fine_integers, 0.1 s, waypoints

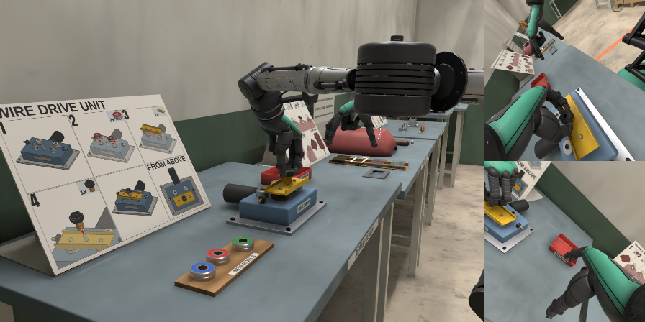R 492 -65 136, 0 0 -100, 98 22 0, 96, tips 15 -12 123, 24 105 124, 6 106 125, -10 40 67, -21 39 60. L 524 214 105, -1 1 -100, -8 100 1, 24, tips 14 -28 124, 24 -66 125, 7 -66 124, -10 -40 63, -21 -40 57. Base. Camera 57 1016 319, 58 -79 -20, -80 -59 0
49219,-6467,13604,-19586,-24525,-8,9600,1504,-1229,12299,2375,10541,12433,590,10615,12531,-962,4026,6652,-2133,3900,5980,52401,21395,10500,1187,-31314,-156,2357,1439,-2780,12354,2417,-6634,12495,673,-6640,12441,-959,-4001,6331,-2084,-3964,5708,0,0,0

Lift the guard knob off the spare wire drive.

49332,-6435,13713,-19642,-24513,-26,9600,1493,-1193,12310,2312,10564,12424,594,10617,12531,-995,3962,6641,-2078,3869,6037,52401,21395,10700,10932,-29468,-41,745,2070,-7010,10247,2065,-4237,11530,547,-4487,11383,-959,-4001,6030,-2075,-3964,5432,-2,0,1
